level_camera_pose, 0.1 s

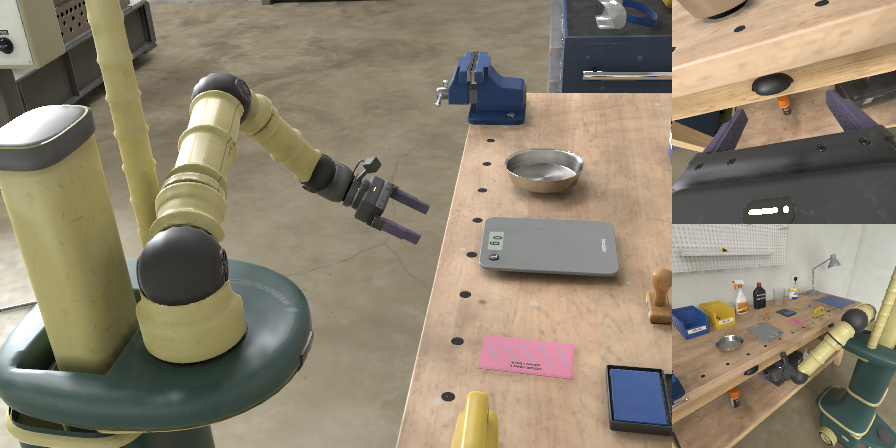R 98 789 1391, 87 45 -22, -24 0 -97, 110. Camera 894, -4 49 87, 100 8 0
R524697598587545478476500403110

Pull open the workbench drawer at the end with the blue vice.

R529705601592534478477500403110
